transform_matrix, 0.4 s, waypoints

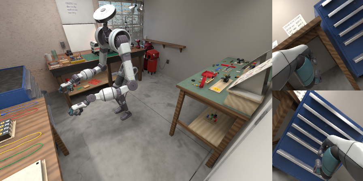R 731 -242 631, 46 0 -89, 89 1 46, 6, tips 24 40 133, 26 77 135, 8 54 93. L 728 277 626, 46 0 -89, -89 0 -46, 6, tips 24 -39 133, 27 -77 135, 9 -54 93. Base. Camera 751 1308 1474, -52 -65 -55, -78 63 0
right matrix: -0.008 0.888 0.460 0.731 1.000 0.010 -0.003 -0.242 -0.007 0.459 -0.888 0.631; gripper: 0.006; thumb: 0.024 0.040 0.133; index: 0.026 0.077 0.135; middle: 0.008 0.054 0.093
left matrix: -0.002 -0.887 0.461 0.728 -1.000 0.003 0.001 0.277 -0.002 -0.461 -0.887 0.626; gripper: 0.006; thumb: 0.024 -0.039 0.133; index: 0.027 -0.077 0.135; middle: 0.009 -0.054 0.093
base: 0.000 0.000 0.000

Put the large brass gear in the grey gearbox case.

right matrix: -0.007 0.884 0.467 0.732 1.000 0.011 -0.005 -0.243 -0.009 0.467 -0.884 0.720
left matrix: 0.005 -0.887 0.463 0.727 -1.000 -0.003 0.004 0.277 -0.002 -0.463 -0.887 0.715
